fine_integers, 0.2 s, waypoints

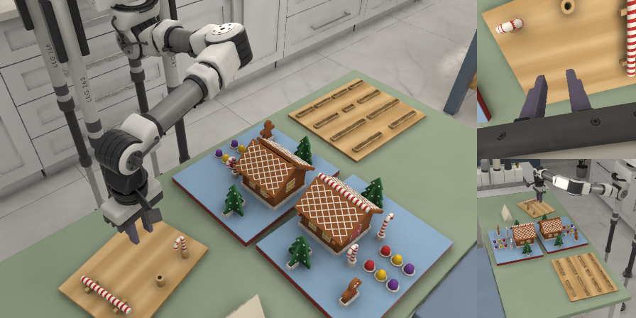R 707 -303 86, -1 0 -100, 21 -98 0, 27. Base. Camera 1234 -487 781, -56 47 -68, 65 76 0
70682,-30311,8641,-31233,-3328,172,2720,0,0,0

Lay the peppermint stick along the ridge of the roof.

73951,-40340,7141,-31262,-3469,45,2720,8,-52,-1
